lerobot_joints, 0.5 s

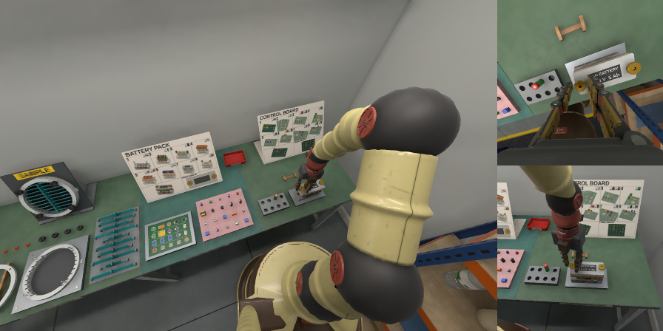R joints 14 5 38 110 0 27 166, 447 -102 123, 0 0 -100, -1 -100 0, 34. Torso joints 259. Base. Camera 47 187 938, 55 -3 -83, -5 -100 0
{"j1.pos": 14.0, "j2.pos": 4.7, "j3.pos": 37.7, "j4.pos": 110.2, "j5.pos": 0.4, "j6.pos": 27.4, "j7.pos": 166.5, "grip.pos": 26, "t1.pos": 258.9, "forward.pos": 0.0, "left.pos": 0.0, "turn_left.pos": 0.0}

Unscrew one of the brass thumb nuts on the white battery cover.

{"j1.pos": 14.0, "j2.pos": 4.5, "j3.pos": 37.8, "j4.pos": 110.4, "j5.pos": 0.6, "j6.pos": 26.9, "j7.pos": 166.4, "grip.pos": 11, "t1.pos": 258.9, "forward.pos": 0.1, "left.pos": 0.1, "turn_left.pos": 0.0}
